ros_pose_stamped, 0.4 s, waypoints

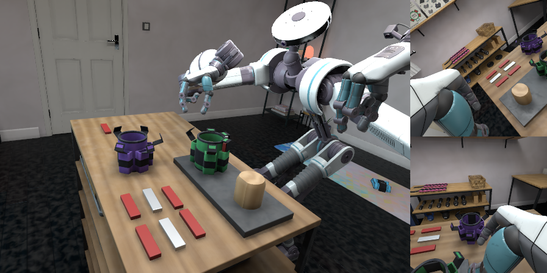R 693 204 188, 16 49 -86, 96 -28 2, 25, tips 21 26 153, 22 89 155, 9 54 93. L 499 671 304, 0 0 -100, -100 0 0, 19, tips 22 -31 153, 22 -86 155, 8 -54 93. Camera 980 1054 463, -34 -86 -39, -94 33 10
right_pose: {position: {x: 0.6927, y: 0.2044, z: 0.1881}, orientation: {x: -0.768, y: -0.581, z: -0.220, w: 0.154}}
right_gripper: {position: 0.0252}
right_thumb: {thumb_x: 0.0209, thumb_y: 0.0261, thumb_z: 0.1535}
right_index: {index_x: 0.0223, index_y: 0.0895, index_z: 0.1549}
right_middle: {middle_x: 0.0089, middle_y: 0.0538, middle_z: 0.0932}
left_pose: {position: {x: 0.4989, y: 0.6711, z: 0.3038}, orientation: {x: 0.708, y: -0.706, z: 0.000, w: 0.001}}
left_gripper: {position: 0.0188}
left_thumb: {thumb_x: 0.0216, thumb_y: -0.0306, thumb_z: 0.1535}
left_index: {index_x: 0.0224, index_y: -0.0857, index_z: 0.1550}
left_middle: {middle_x: 0.0082, middle_y: -0.0540, middle_z: 0.0929}

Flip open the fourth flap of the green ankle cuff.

right_pose: {position: {x: 0.6453, y: 0.2470, z: 0.1685}, orientation: {x: -0.772, y: -0.562, z: -0.240, w: 0.174}}
right_gripper: {position: 0.0250}
right_thumb: {thumb_x: 0.0212, thumb_y: 0.0254, thumb_z: 0.1530}
right_index: {index_x: 0.0224, index_y: 0.0896, index_z: 0.1550}
right_middle: {middle_x: 0.0089, middle_y: 0.0539, middle_z: 0.0934}
left_pose: {position: {x: 0.4985, y: 0.6706, z: 0.3038}, orientation: {x: 0.708, y: -0.706, z: 0.000, w: 0.000}}
left_gripper: {position: 0.0190}
left_thumb: {thumb_x: 0.0217, thumb_y: -0.0303, thumb_z: 0.1536}
left_index: {index_x: 0.0222, index_y: -0.0855, index_z: 0.1550}
left_middle: {middle_x: 0.0081, middle_y: -0.0541, middle_z: 0.0933}
